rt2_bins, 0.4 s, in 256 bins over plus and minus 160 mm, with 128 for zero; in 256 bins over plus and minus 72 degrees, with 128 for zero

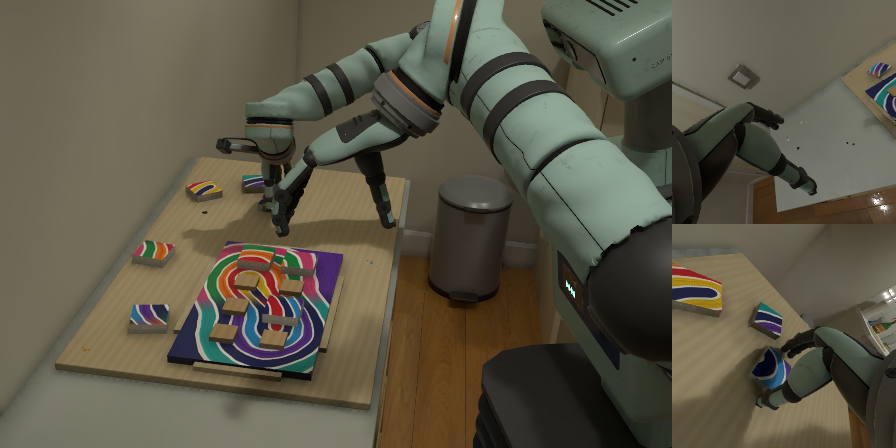R 443 -561 894, 0 0 -100, -34 -94 0, 67, tips 13 0 105, 18 79 105, 3 79 105. L 449 119 1196, 0 0 -100, -100 0 0, 81, tips 13 10 103, 18 -89 104, 3 -90 105. Base. Camera 571 834 1565, -15 -88 -46, -99 14 6

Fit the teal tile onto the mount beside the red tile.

0 128 128 122 128 128 129 123 128 139 128 128 117 128 128 117 128 128 128 128 128 128 128 0 128 128 128 128 128 128 128 128 128 128 128 128
